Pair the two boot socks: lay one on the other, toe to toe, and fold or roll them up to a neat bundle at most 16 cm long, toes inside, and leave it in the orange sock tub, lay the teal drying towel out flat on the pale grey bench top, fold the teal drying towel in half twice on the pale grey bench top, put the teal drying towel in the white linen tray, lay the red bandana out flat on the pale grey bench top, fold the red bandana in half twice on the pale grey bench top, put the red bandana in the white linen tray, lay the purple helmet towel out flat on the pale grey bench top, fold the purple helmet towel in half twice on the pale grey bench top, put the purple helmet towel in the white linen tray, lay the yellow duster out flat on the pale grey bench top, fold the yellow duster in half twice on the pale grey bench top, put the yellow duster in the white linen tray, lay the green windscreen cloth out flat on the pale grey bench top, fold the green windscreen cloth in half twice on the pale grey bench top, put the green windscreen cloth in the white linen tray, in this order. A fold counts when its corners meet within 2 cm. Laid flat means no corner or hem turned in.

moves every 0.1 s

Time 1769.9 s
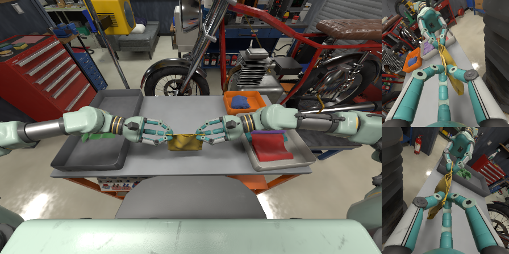C552 R506598316407538499499500600000t500491648i505506647m497507647e624563289 L477598316593538502502501400001t500509648i508495647m499493646e363564278 E500552

L501490499
R500495499
hold
hold
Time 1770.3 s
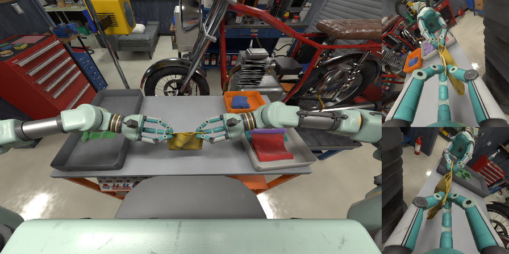C552 R506597317407538499499500600000t500491648i505506647m497507647e624562290 L477597316593538502502501400001t500509648i508495647m499493646e363563279 E500552

hold
hold
hold
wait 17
B500496500
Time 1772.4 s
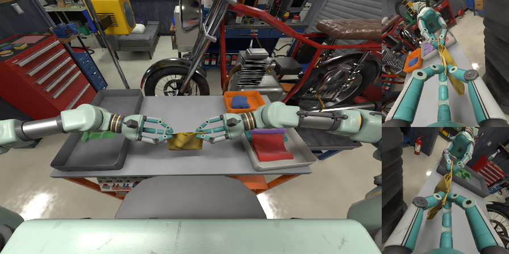C552 R506597317407538499499500600000t500491648i505506647m497507647e624562290 L477597316593538502502501400001t500509648i508495647m499493646e363563279 E500552

B499488500
B497476500
B495465500
B494454500
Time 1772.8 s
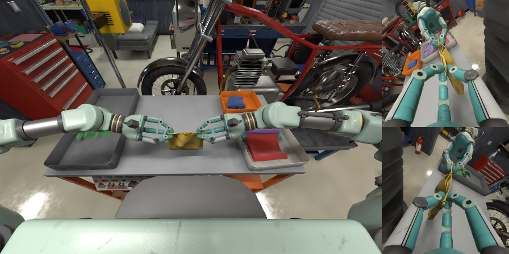C552 R508597316408538499499500600000t500491648i505506647m497507647e625562289 L478597316593537502502501400001t500509648i508495647m499493646e364562279 E500552

B494445500
B493439500
B492435500
B492433500
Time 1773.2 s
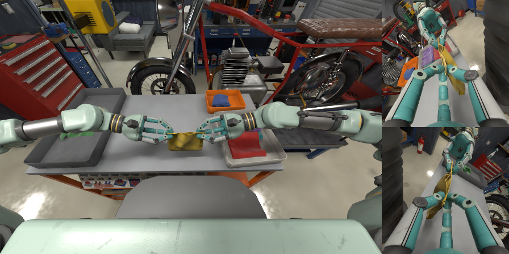C552 R507597316407538499499500600000t500491648i505506647m497507647e621562289 L477597316593538502502501400001t500509648i508495647m499493646e360562279 E500552

B493433501
R500499498 B493436501
B493441500
B493448500
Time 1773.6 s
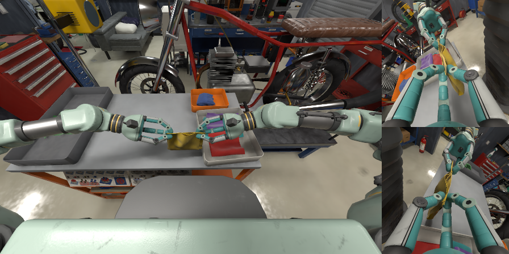C552 R506597317407537499499500600000t500491648i505506647m497507647e620562290 L477597316592538502502501400001t500509648i508495647m499493646e359563279 E500552

B495457500
B496467500
B498478500
B499489500
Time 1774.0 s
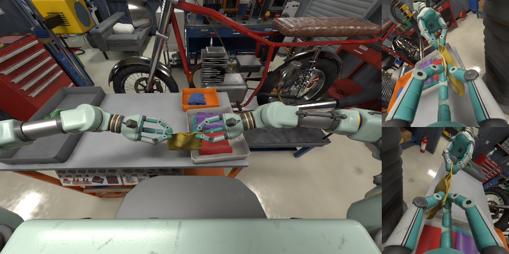C552 R505597317407537499499500600000t500491648i505506647m497507647e621562290 L476597317592538502502501400001t500509648i508495647m499493646e361563279 E500552

hold
hold
hold
hold
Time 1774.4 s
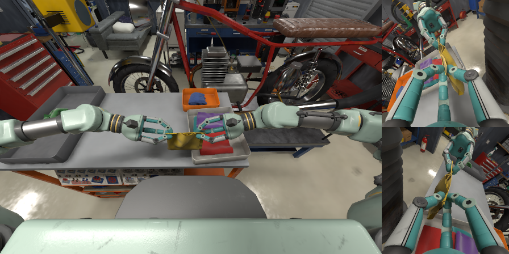C552 R507597316407538499498500600000t500491648i505506647m497507647e625562289 L477597316593538502502501400001t500509648i508495647m499493646e364563278 E500552

hold
hold
hold
hold
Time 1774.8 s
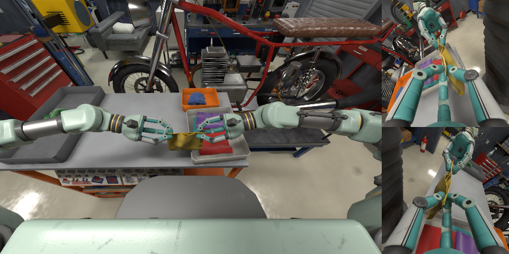C552 R506597316407538499499500600000t500491648i505506647m497507647e624562289 L477597316593538502502501400001t500509648i508495647m499493646e363563279 E500552

hold
hold
hold
hold
Le501511499
